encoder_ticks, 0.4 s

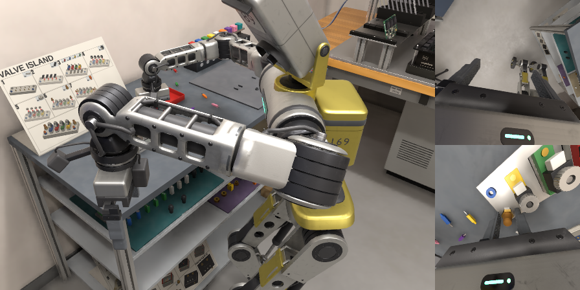R joints 74 64 -79 93 -97 87 -86, 458 -359 52, 0 0 -100, 91 42 0, 31. L joints -14 124 28 95 124 -96 20, 385 383 317, 0 0 -100, 0 -100 0, 110. Torso joints 384. Base. Camera 232 852 805, 0 -81 -59, -100 0 1
2891,2771,1145,3104,940,3033,1068,31,1885,3462,2366,3127,3460,952,2271,110,384,0,0,2048

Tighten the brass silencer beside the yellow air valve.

2892,2770,1145,3103,941,3033,538,31,1885,3462,2366,3127,3460,952,2271,110,384,0,0,2048
